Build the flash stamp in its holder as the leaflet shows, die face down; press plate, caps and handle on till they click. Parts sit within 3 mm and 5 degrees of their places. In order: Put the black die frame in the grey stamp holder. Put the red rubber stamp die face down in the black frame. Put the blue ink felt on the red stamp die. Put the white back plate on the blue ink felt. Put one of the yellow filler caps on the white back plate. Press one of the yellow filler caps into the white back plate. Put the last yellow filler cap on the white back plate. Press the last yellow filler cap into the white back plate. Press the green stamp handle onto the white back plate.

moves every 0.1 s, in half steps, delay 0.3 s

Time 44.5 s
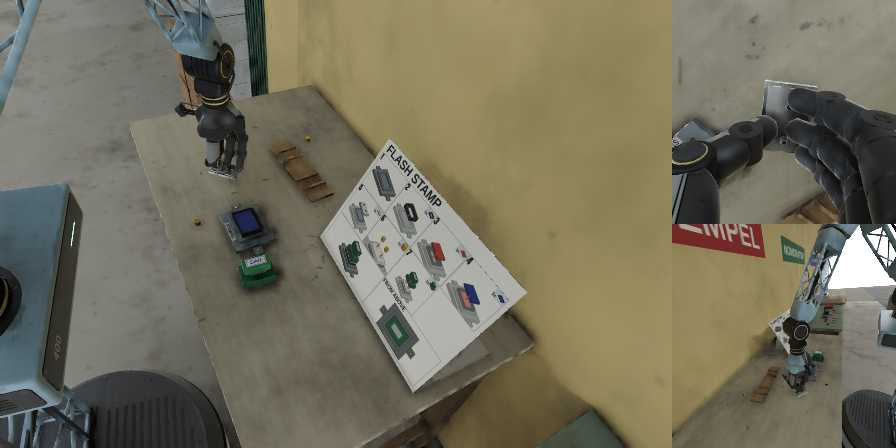C548 R442684462500600500524500597006t500482675i530511676m500512676r470523680e422518402

R527492433502534496500
R530496423502544496500
R534496418502546496500
R537496416502548496500
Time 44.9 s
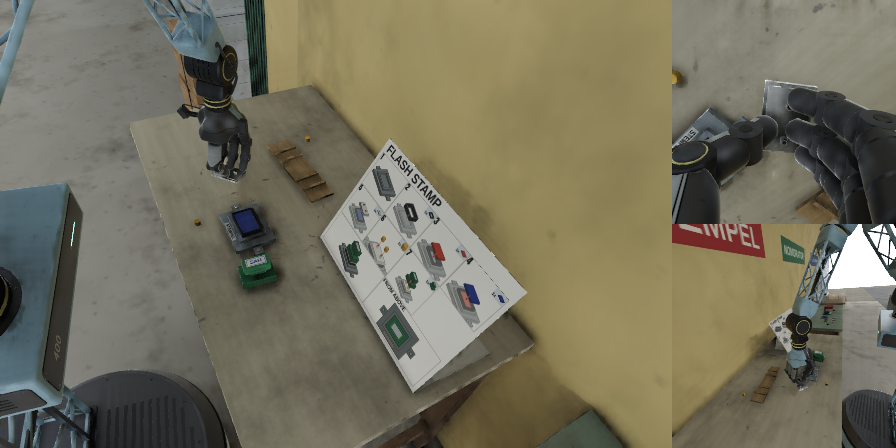C548 R445682455501600500532499595006t500482675i530511676m500512676r470523680e423515398

R534498418502548496500
R530498426503542498500
R526500434503538498500
R524502445503532498500
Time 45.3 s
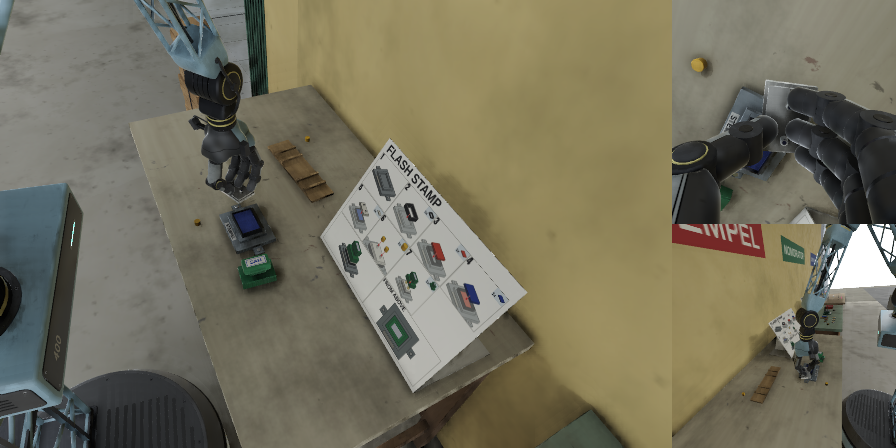C548 R453681437505600502565496576006t500482675i530511676m500512676r470523680e422509391

R518506457500524497500
R511512472499516498500
R507514485500510500500
R501510494
